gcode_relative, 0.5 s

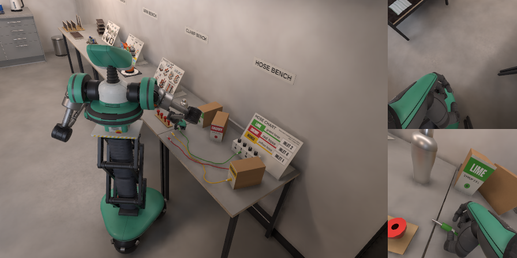R 362 -373 15, 18 10 -98, 49 -87 0, 13, tips 17 27 106, 18 67 108, 6 44 74, -10 40 66, -21 39 60. L 290 272 137, 41 -47 -78, 17 -80 57, 14, tips 17 -27 107, 17 -67 108, 7 -44 74, -10 -40 66, -22 -39 59. Base. Camera -1330 -459 1259, 81 -1 -59, 2 -100 6

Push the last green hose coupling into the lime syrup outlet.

T1 G91 G1 X2.7 Y2.3 Z-15.7 A-0.2 B-0.4 C-0.3 S13.9
T2 G91 G1 X0.0 Y0.0 Z0.0 A0.0 B0.0 C0.0 S13.3
